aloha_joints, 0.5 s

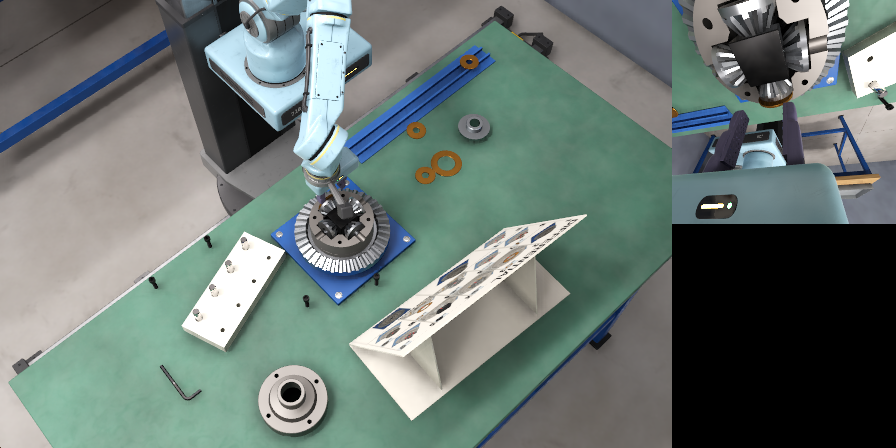R joints 1 34 -39 94 2 72 114, 520 -236 141, -4 0 -100, -1 -100 0, 42. Torso joints 486. Base. Camera 1175 -712 1453, -39 30 -87, 66 75 -4
[0.015, 0.600, -0.675, 1.645, 0.032, 1.262, 1.995, 0.58, 0.486, 0.000, 0.000, 0.000]

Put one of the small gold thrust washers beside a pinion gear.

[0.019, 0.578, -0.670, 1.677, 0.079, 1.203, 1.992, 0.56, 0.486, 0.000, 0.000, 0.000]
